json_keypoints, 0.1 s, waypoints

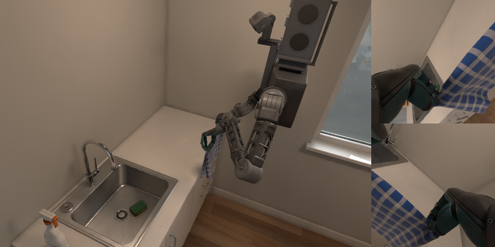R 318 -9 1131, 12 -11 -99, 99 0 12, 1, tips 13 33 124, 21 49 125, 5 50 126, -13 47 122. L 323 243 1133, -6 46 -89, -100 0 7, 0, tips 16 -34 125, 22 -49 125, 3 -48 126, -12 -47 122. Base. Camera 34 1363 2060, 30 -78 -55, -91 -40 6
{"right": {"points": [304.0, 4.2, 1249.7, 307.5, -9.4, 1130.0, 328.3, -9.3, 1132.5], "thumb": [13.3, 33.3, 124.1], "index": [21.1, 48.7, 125.1], "middle": [5.4, 49.7, 125.7], "ring": [-13.1, 47.3, 121.9]}, "left": {"points": [329.9, 187.9, 1239.5, 312.8, 242.7, 1133.6, 332.8, 242.6, 1132.3], "thumb": [15.9, -34.1, 124.6], "index": [22.4, -49.2, 125.3], "middle": [3.4, -48.5, 126.1], "ring": [-12.4, -47.3, 121.5]}, "base": [0.0, 0.0, 0.000]}

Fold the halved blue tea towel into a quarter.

{"right": {"points": [273.2, -2.3, 1170.1, 276.5, -12.2, 1050.1, 296.4, -12.3, 1052.4], "thumb": [17.6, 59.9, 113.3], "index": [19.2, 33.1, 117.9], "middle": [5.1, 41.0, 121.0], "ring": [-12.9, 47.6, 121.6]}, "left": {"points": [292.6, 187.3, 1160.8, 281.3, 239.8, 1053.1, 301.3, 239.8, 1052.8], "thumb": [17.8, -61.9, 113.4], "index": [19.2, -32.9, 118.1], "middle": [4.7, -40.4, 120.9], "ring": [-12.4, -47.6, 121.5]}, "base": [0.2, 0.0, 0.000]}
